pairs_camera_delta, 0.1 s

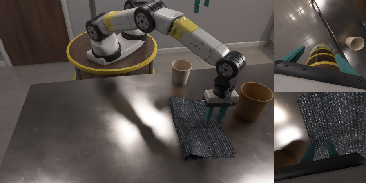R 306 114 875, 0 76 65, -100 6 -6, 40. L 323 -423 1084, 0 76 65, -60 52 -61, 110. Camera 1577, -1 -76 -65

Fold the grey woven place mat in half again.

R: position x=+0 y=+5 z=+4 | L: position x=+0 y=+0 z=+0 rotation rx=+0.0 ry=+0.0 rz=+0.0
